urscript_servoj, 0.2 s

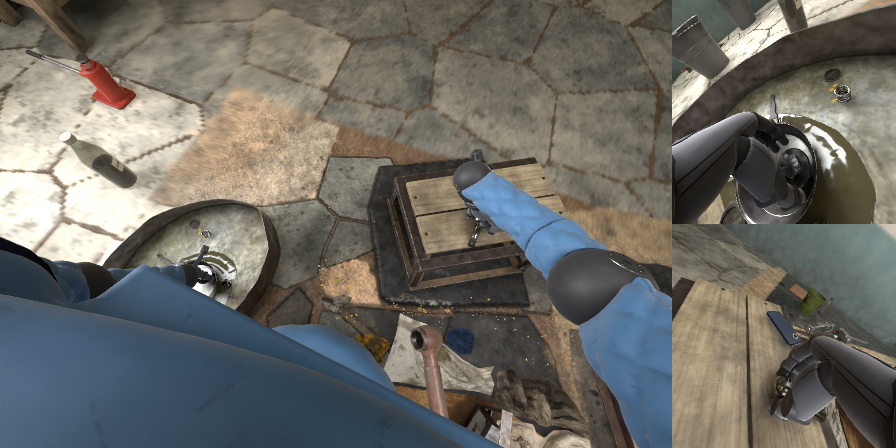R joints 81 2 -92 32 -142 80 -39, 705 -217 285, 9 0 -100, -1 -100 0, 30, tips 17 22 124, 25 68 125, 6 69 125, -13 40 66. L joints 20 30 -45 36 -4 -30 153, 253 511 53, 8 -15 -98, 17 -97 17, 65, tips 16 -4 124, 27 -86 125, 6 -85 125, -13 -41 60. Torso joints 5. Camera 294 24 964, 32 15 -93, 42 -91 0
servoj([1.4217, 0.0424, -1.6038, 0.5651, -2.4712, 1.4011, -0.6885]) # right
rq_move(174) # right
set_thumb([0.017, 0.022, 0.124]) # right
set_index([0.025, 0.068, 0.125]) # right
set_middle([0.006, 0.069, 0.125]) # right
set_ring([-0.013, 0.040, 0.066]) # right
servoj([0.3433, 0.5287, -0.7780, 0.6216, -0.0778, -0.5199, 2.6694]) # left
rq_move(84) # left
set_thumb([0.016, -0.004, 0.124]) # left
set_index([0.027, -0.086, 0.125]) # left
set_middle([0.006, -0.085, 0.125]) # left
set_ring([-0.013, -0.041, 0.060]) # left
set_torso([0.005])

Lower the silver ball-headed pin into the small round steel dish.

servoj([1.4371, 0.0904, -1.6023, 0.6701, -2.4690, 1.4536, -0.6627]) # right
rq_move(217) # right
set_thumb([0.017, 0.024, 0.124]) # right
set_index([0.024, 0.062, 0.125]) # right
set_middle([0.006, 0.064, 0.125]) # right
set_ring([-0.013, 0.040, 0.067]) # right
servoj([0.2642, 0.6414, -0.7950, 0.8716, -0.0256, -0.6415, 2.6876]) # left
rq_move(73) # left
set_thumb([0.017, 0.000, 0.124]) # left
set_index([0.028, -0.086, 0.125]) # left
set_middle([0.006, -0.087, 0.125]) # left
set_ring([-0.013, -0.040, 0.065]) # left
